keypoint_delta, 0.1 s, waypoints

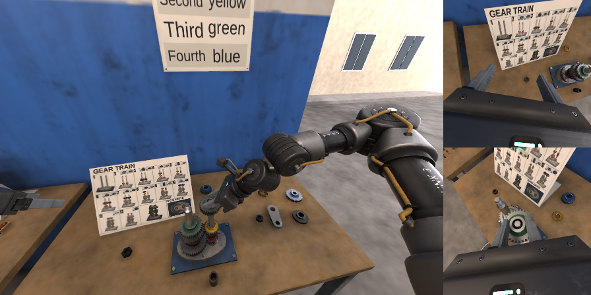R -38 397 337, -67 71 23, 33 0 95, 33. L -493 333 284, 15 77 63, 97 0 -22, 88. Base. Head -11 30. Camera 1449, 0 50 87, 100 0 0

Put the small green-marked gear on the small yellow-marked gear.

R500544500507499519494499481 L499501500501499499502498501 B501500500 E500501
